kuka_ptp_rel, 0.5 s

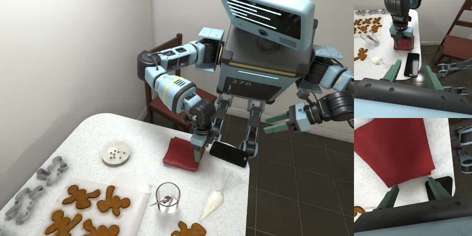R joints 131 40 -99 106 93 -75 -14, 524 -153 42, 5 13 -99, -98 19 -3, 77. L joints 132 49 -82 118 -61 53 -40, 460 54 211, 1 -76 -64, -97 15 -20, 60. Torso joints 275. Camera 1030 -127 722, -68 -19 -70, -30 95 4

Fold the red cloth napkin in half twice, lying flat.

R: PTP_REL {A1 -0.54, A2 -0.48, A3 -0.25, A4 -0.13, A5 -0.66, A6 0.09, A7 0.47}
L: PTP_REL {A1 -0.04, A2 0.37, A3 0.25, A4 0.28, A5 0.19, A6 0.12, A7 -0.33}
